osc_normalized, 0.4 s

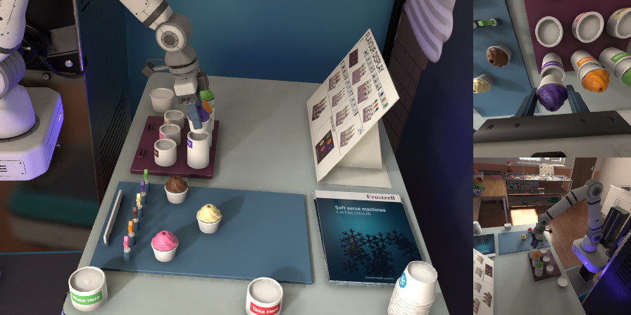R 556 -118 156, 26 -3 -97, 14 99 0, 53. Camera 495 -1275 853, 11 81 -57, 99 -10 6

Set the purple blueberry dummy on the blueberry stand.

[0.000, 0.016, -0.046, 0.000, 0.000, 0.000, 0.14]
